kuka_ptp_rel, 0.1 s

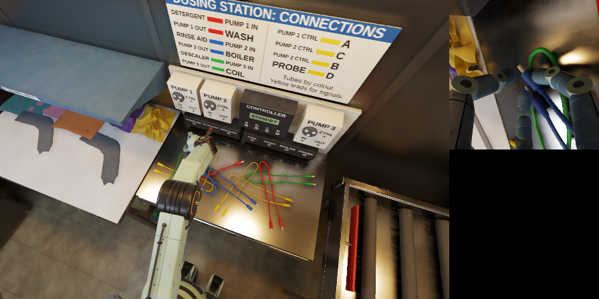R joints -11 47 75 -119 -37 -78, 657 272 934, 30 62 -72, -63 -43 -64, 23, tips 0 -20 147, 17 10 147, -17 10 147. Torso joints 280. Base. Camera 199 -141 1909, 44 20 -88, 38 -93 -2

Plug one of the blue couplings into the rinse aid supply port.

PTP_REL {A1 0.05, A2 0.29, A3 -0.02, A4 0.30, A5 0.09, A6 -0.41}
